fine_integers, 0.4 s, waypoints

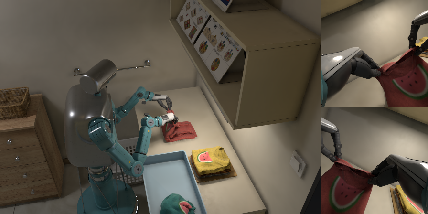R 529 -4 160, 46 37 -81, 86 3 50, 1, tips 15 36 126, 22 51 126, 4 52 126. L 533 139 160, 45 -38 -81, -86 4 -50, 0, tips 15 -38 126, 22 -51 126, 4 -50 126. Base. Camera 192 -1434 1378, 14 79 -60, 98 -20 -3
52901,-386,16017,19040,21757,9322,65,1512,3598,12582,2209,5125,12595,351,5202,12586,53303,13905,16033,-18871,21928,-9310,0,1522,-3833,12564,2219,-5067,12581,375,-4987,12571,0,0,0

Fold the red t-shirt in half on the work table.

52928,-389,16002,19044,21759,9316,0,1635,5804,11788,1960,3806,12061,432,4483,12223,53329,13910,16021,-18875,21928,-9310,0,1674,-5934,11815,1991,-3807,12111,441,-4400,12266,910,0,0
